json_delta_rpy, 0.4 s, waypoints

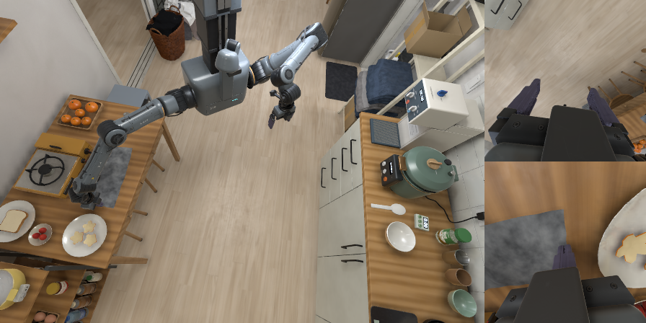R 238 -847 18, 0 -1 -100, 83 -55 0, 1. L 370 170 386, 0 0 -100, 0 -100 0, 94. Base. Camera 833 -357 1342, -33 25 -91, 46 89 7

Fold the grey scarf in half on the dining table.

{"right": {"position": {"x": -11.1, "y": 7.7, "z": 25.2}, "rotation": {"roll": -0.2, "pitch": -0.5, "yaw": 0.0}, "grip": 0.00}, "left": {"position": {"x": 0.0, "y": 0.1, "z": 0.0}}, "base": {"forward": 0.3, "left": 0.1, "turn_left": 0.0}}
